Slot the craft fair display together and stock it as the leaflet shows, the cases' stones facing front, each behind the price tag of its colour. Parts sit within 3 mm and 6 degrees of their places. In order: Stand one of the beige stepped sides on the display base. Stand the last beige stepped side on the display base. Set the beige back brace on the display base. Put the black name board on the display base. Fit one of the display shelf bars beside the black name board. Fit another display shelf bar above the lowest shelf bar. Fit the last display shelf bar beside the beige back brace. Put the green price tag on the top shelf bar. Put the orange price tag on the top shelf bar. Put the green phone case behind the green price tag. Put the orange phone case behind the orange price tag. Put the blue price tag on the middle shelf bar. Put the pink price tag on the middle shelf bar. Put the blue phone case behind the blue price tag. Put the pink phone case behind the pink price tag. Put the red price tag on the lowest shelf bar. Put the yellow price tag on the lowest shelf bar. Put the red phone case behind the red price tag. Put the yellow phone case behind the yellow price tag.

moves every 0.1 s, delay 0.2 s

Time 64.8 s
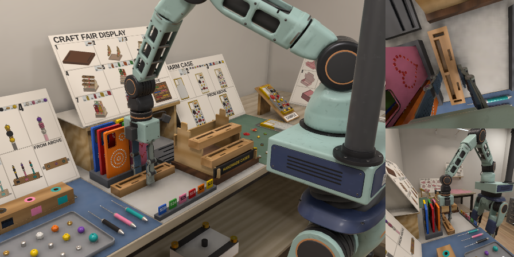C520 R462637524500600502574501433045e503498486

R500500500500500500490
R500495500500500500490
R500486500
R500474500
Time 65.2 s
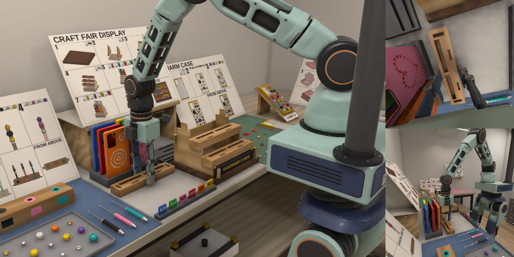C520 R462636524500600502574501433044e504498486

R501464499
R502457499
R503453499
R504452500
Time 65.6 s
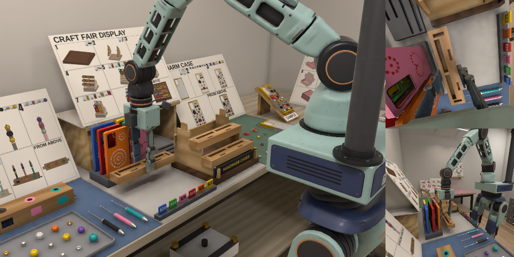C520 R463622524499600502574502433044e509488483

R506452501
R509455504499500499500
R513459508
R517466513
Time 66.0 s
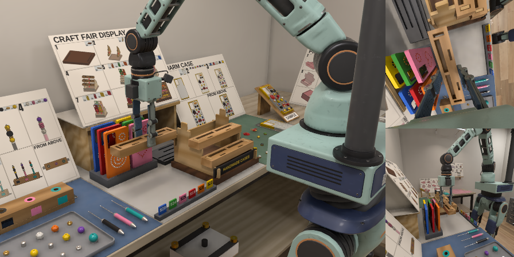C520 R466601525500600502574502433044e519476479

R522474519
R527482525
R532489529
R535494532
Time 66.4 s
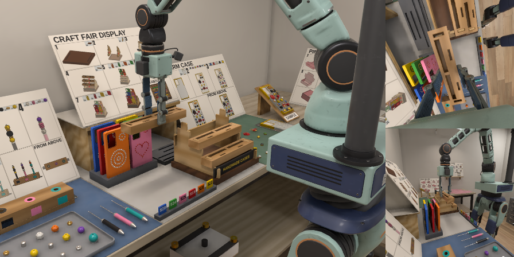C520 R473590531500600502574501433044e525471480

R535497533
R536499534500500499500
R536501534
R535503533
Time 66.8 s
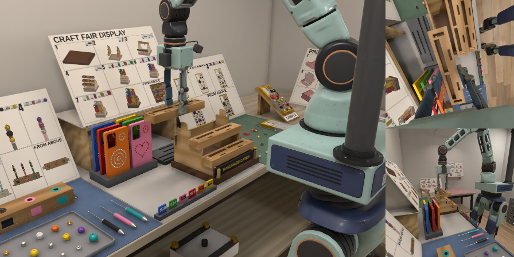C520 R489588545500600501574501433044e532467486

R532504531
R529505528
R525506523
R517508515
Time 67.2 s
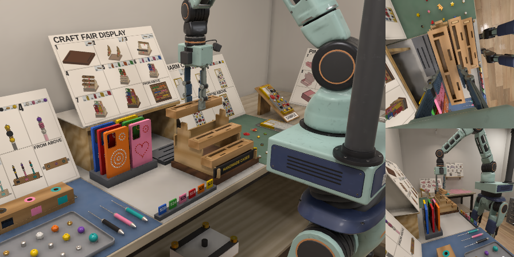C520 R505590560501600501574500433044e536468495

R508509507
R501508501
R500505500
R500503500
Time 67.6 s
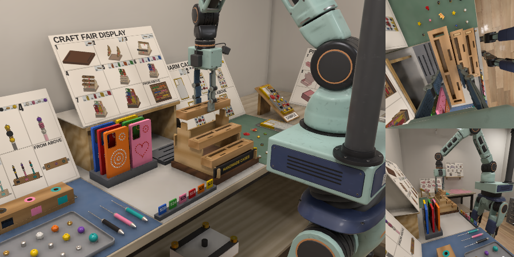C520 R510593564501600501574500433044e536469499

R500502500
hold
hold
hold
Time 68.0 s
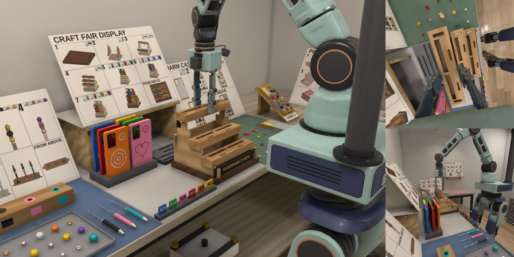C520 R510594564501600501574500433044e535470499

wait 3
R500501499
R500502499501500501500
R500502499
R500501500
R500501500
R500502500
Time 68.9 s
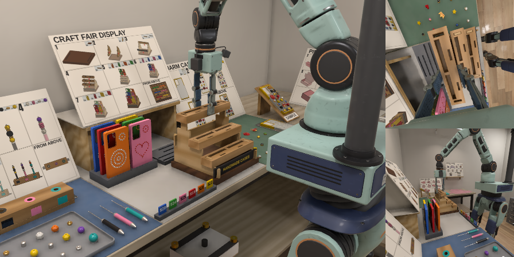C520 R510595564500600502574501433044e536470499

R500503500
R500504500
hold
hold
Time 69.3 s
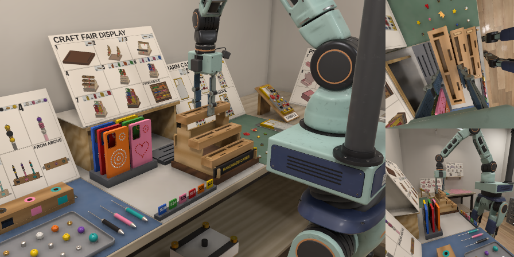C520 R510596564500600502574501433044e535470499

R500501500
R500499500
hold
hold
hold
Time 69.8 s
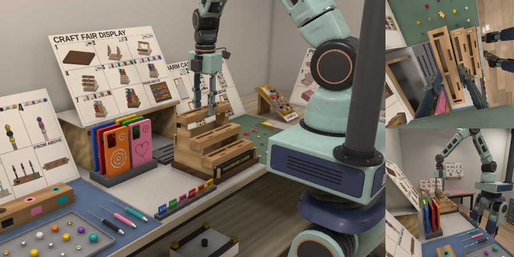C520 R510596564500600502574501433044e536470499

R500500501
R500502501
R500503500
hold
hold
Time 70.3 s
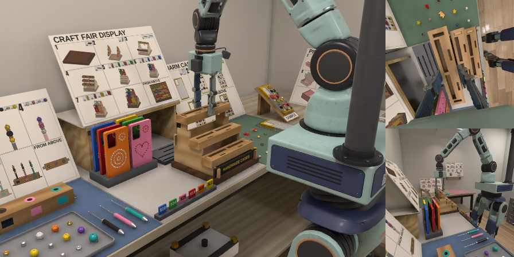C520 R510596564500600502574501433044e535470500

hold
R500499500499500501500
R500498500498500501500
R500496500
R500495500
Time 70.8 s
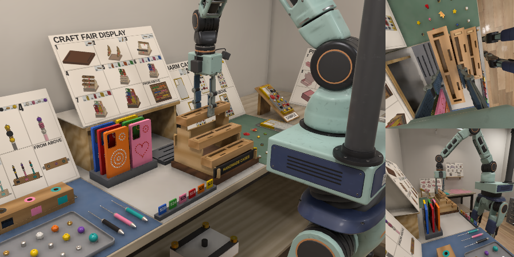C520 R510597564500600502574501433044e535470500

R500494500
R500494500
hold
hold
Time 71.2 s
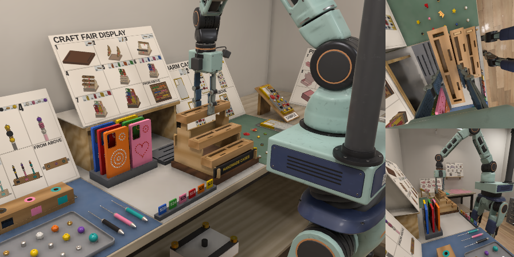C520 R510594564500600501574501433044e536469500

hold
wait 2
R500502500
R500503500499501501500
R500503500
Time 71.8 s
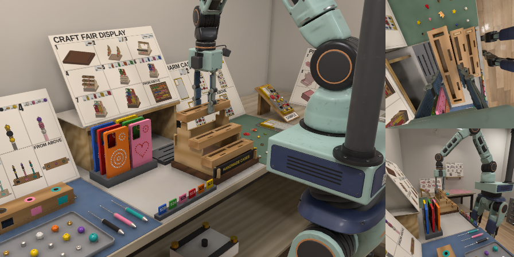C520 R510594564500600501574501433044e536469499

R500502500
R500502500
R500502500
R501503500
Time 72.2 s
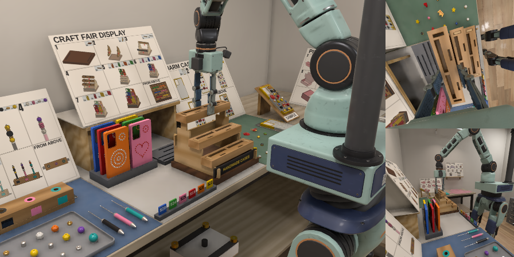C520 R510595564499600500573501432044e536470500

R501504500
hold
hold
R500501500
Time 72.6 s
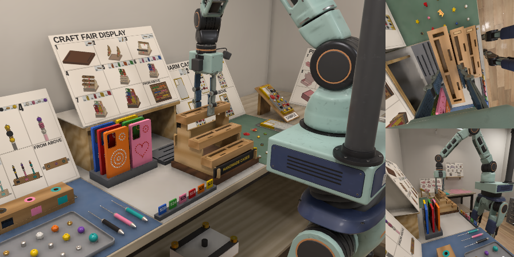C520 R510596564499600500574501432044e536470501

R500499500
R500498500
hold
hold
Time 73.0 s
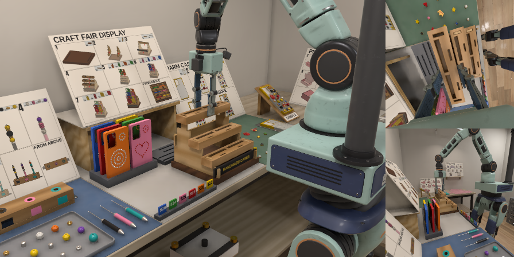C520 R510596564499600500574501432044e536470501

R500501500
R500503500
R501504500
hold
hold
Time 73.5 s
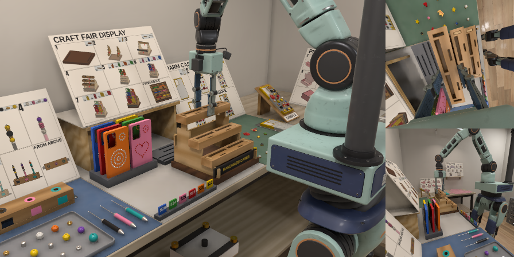C520 R510596564499600500574501432044e536470501

hold
R500505499
R500510499
R500513500
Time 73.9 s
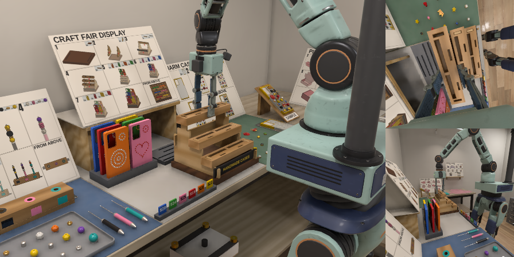C520 R510597564499600500574501432044e536471501

R500512500
R500507500
hold
hold
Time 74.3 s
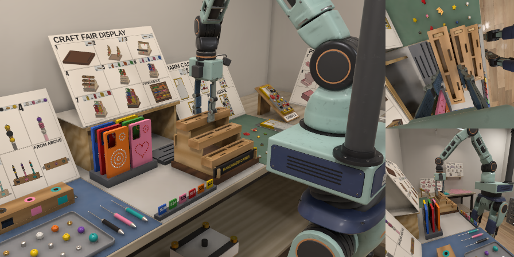C520 R510602564499600500574501432044e534473503

R500502500500500500514
R500502500500500500508
hold
hold
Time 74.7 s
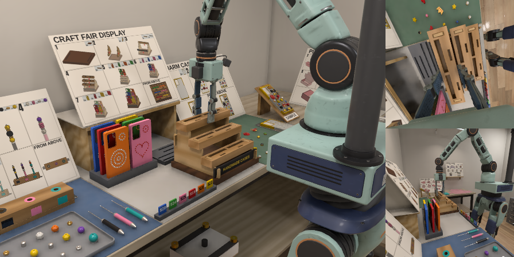C520 R510602564499600500574501432046e534473503

R501492500
R500479500
R498474494
R495479484
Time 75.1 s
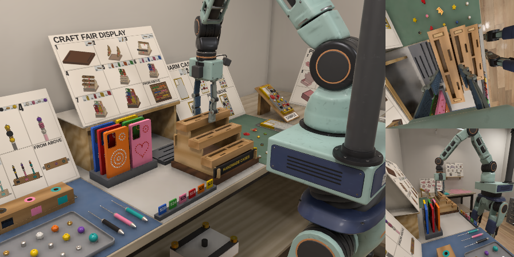C520 R510599564499600500574501432053e535471502

R492488474
R489494467
R487498462
R487501459
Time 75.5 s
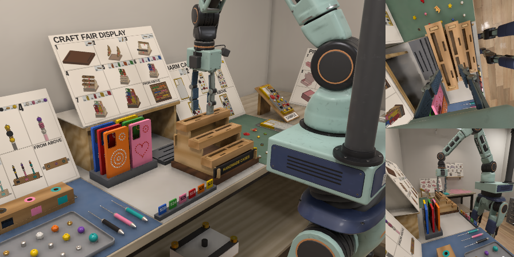C520 R506592554498600500574501432053e538466493

R487505457
R487508456500500499500
R486512455500500499461
R487515455
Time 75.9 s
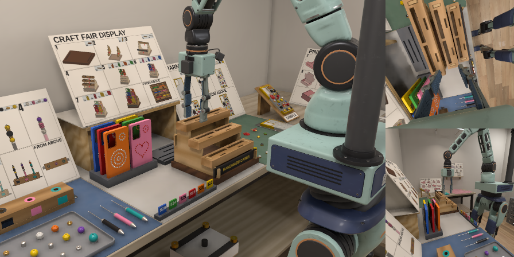C520 R501594538499600500574501432053e539463486

R488518456
R489521456
R489524457500500499500
R489525458
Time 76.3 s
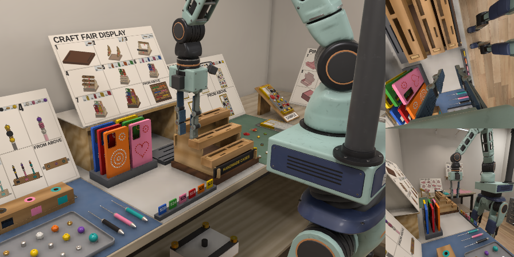C520 R495602516499600501574501432021e535463477

R490525459
R491524461
R491524463
R492524465500500500500
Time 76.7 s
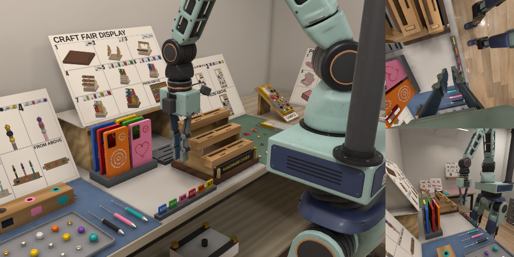C520 R491611501500600501574500432014e529467472

R493523469
R494521474
R495518482
R498514493
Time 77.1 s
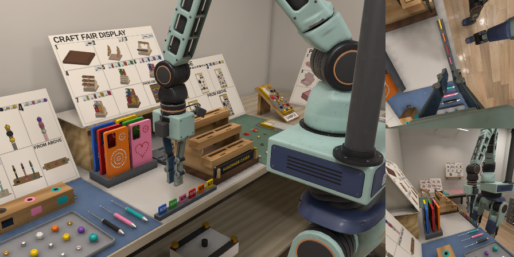C520 R487622486501600502574501432014e521472465

R499510498
R500506500
hold
hold
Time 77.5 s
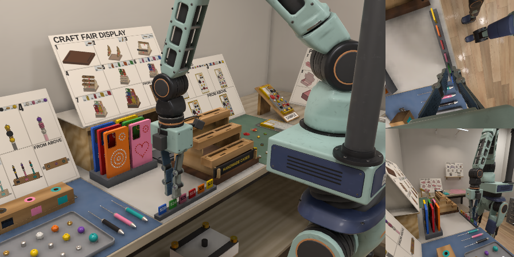C520 R486628483500600501574501432014e516477464

hold
R500505500500500501500
R500509501500500502500
R500510501
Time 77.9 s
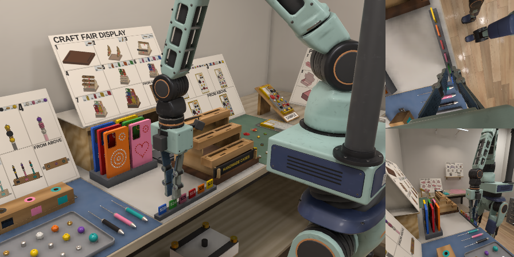C520 R486628483500600501574501432014e516477465

R500509500
R500509500
R500509500
R500507500
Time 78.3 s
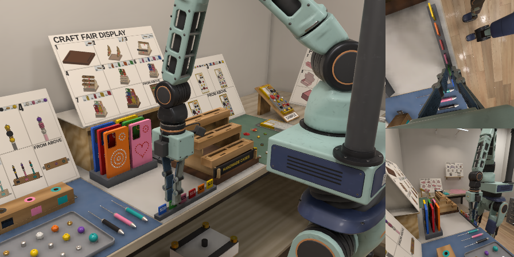C520 R486632483499600501574502432014e514479467

R499504500
hold
hold
R500500500500500500486
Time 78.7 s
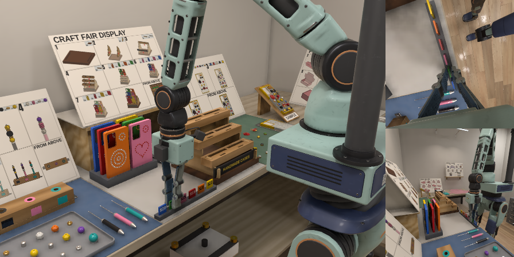C520 R486635483499600501574502432014e512481468

hold
hold
hold
hold
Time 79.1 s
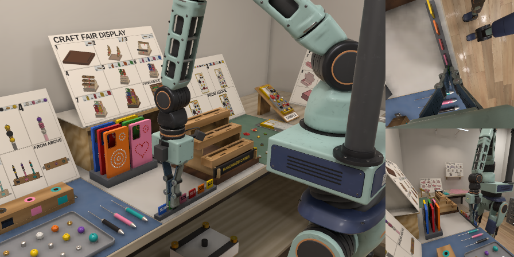C520 R486635483499600501574502432003e512482468

hold
R501499500
R501491500
R500481501
R497475505500500500500
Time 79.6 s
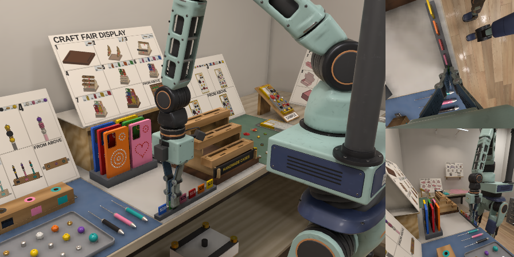C520 R486634483499600501574502433003e512481468

R496474510
R499474519
R503474527
R507475534
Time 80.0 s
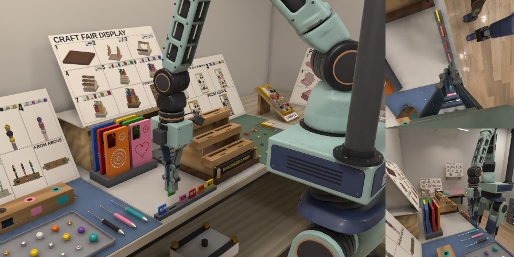C520 R485623486498600501574502433003e518475466

R509475539500500499500
R511476541
R512476544
R513476544
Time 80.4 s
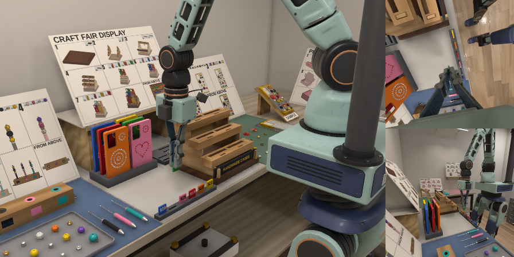C520 R489611504499600501574501432003e528467473

R514476545
R514477545
R514478545500500499500
R513480544
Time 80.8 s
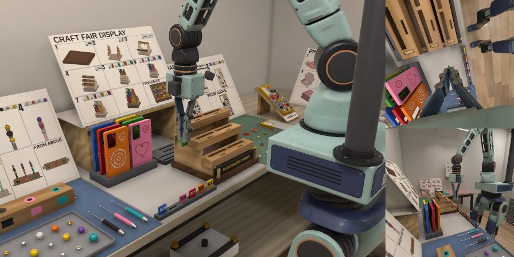C520 R495602521499600501574501432003e534464478

R512481544
R511483541
R511486538501500499500
R509491533
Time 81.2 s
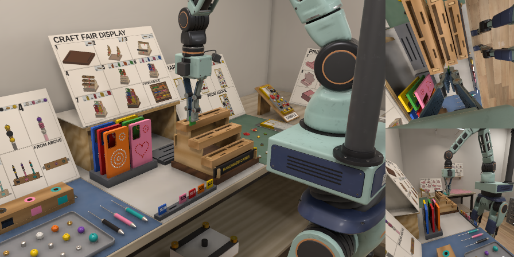C520 R500593540499600500574501432003e538464485

R506495526
R503501515
R501507504
R500508500
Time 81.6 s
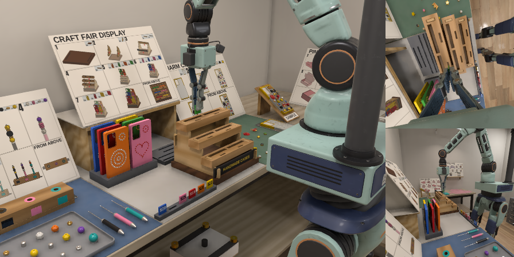C520 R504589553500600501574500432003e538465491

R500505500
R500502500
hold
R499501500
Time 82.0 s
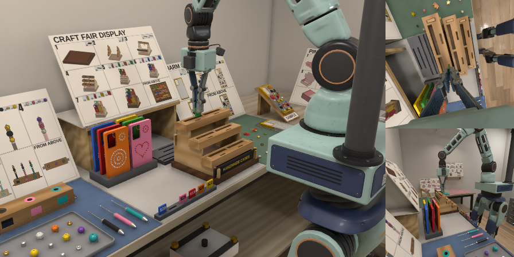C520 R504592553501600501574500432003e537466492

hold
R500500500
hold
hold
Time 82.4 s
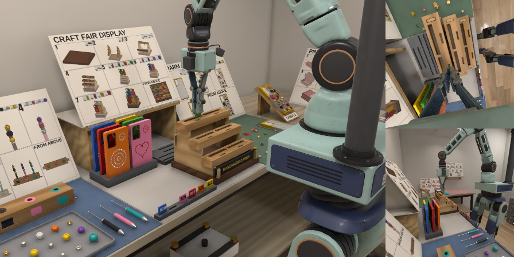C520 R504592553500600501574500432003e536466492

hold
R500501500
R500502499501501500500
R501505499
R500507500
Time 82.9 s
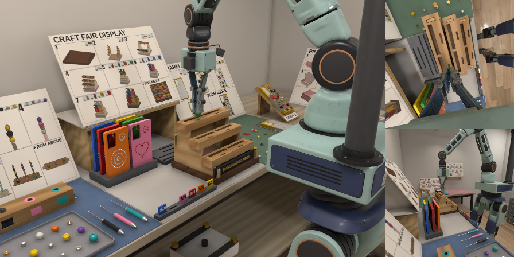C520 R504593553500600502573501432003e536466492

R500508500
R500508500
R500507500
R500506500
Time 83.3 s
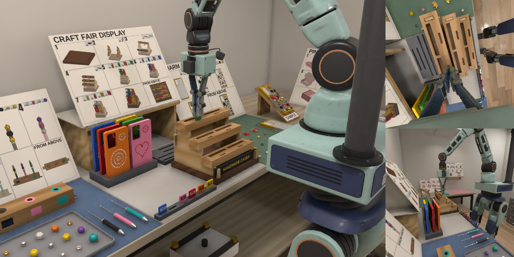C520 R504596553501600502573501432003e535468493

R500504500
hold
hold
R500501500500500500514
R500501500500500500508
